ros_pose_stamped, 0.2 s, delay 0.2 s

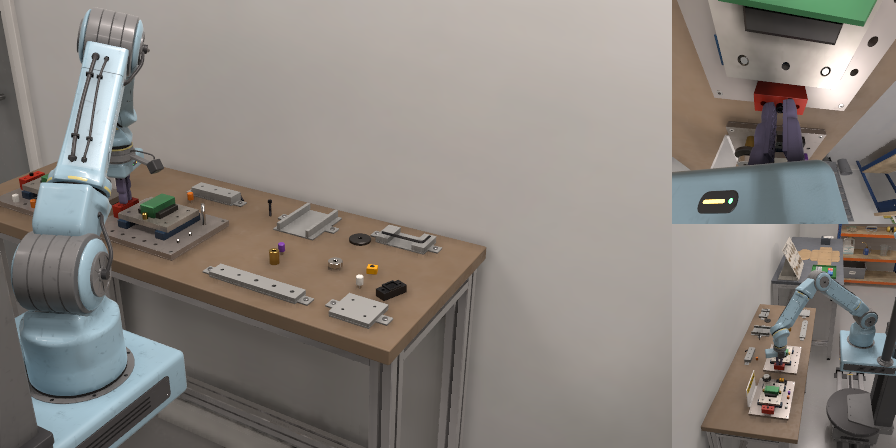R 512 329 57, 0 0 -100, -94 -33 0, 8. Base. Camera -610 -850 743, 78 45 -43, 50 -87 0
pose: {position: {x: 0.5122, y: 0.3288, z: 0.0567}, orientation: {x: -0.815, y: 0.579, z: -0.001, w: 0.001}}
gripper: {position: 0.0085}
base: {forward: 0.0000, left: 0.0000, turn_left: 0.000}

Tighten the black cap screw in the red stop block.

pose: {position: {x: 0.5119, y: 0.3345, z: 0.0566}, orientation: {x: -0.511, y: 0.860, z: -0.001, w: 0.000}}
gripper: {position: 0.0004}
